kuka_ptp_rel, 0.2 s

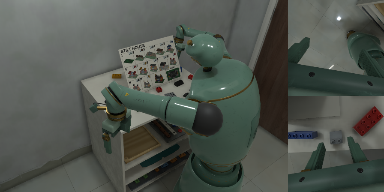R joints 110 73 -94 63 -106 104 -116, 548 -560 60, 7 25 -97, 95 -31 -1, 50. L joints 50 141 -27 120 164 -98 31, 328 467 255, 0 0 -100, 0 -100 0, 110. Torso joints 145. Base. Camera -47 945 926, 39 -69 -61, -86 -50 2

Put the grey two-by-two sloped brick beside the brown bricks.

R: PTP_REL {A1 -1.52, A2 -1.02, A3 0.20, A4 -0.45, A5 1.05, A6 -1.91, A7 1.08}
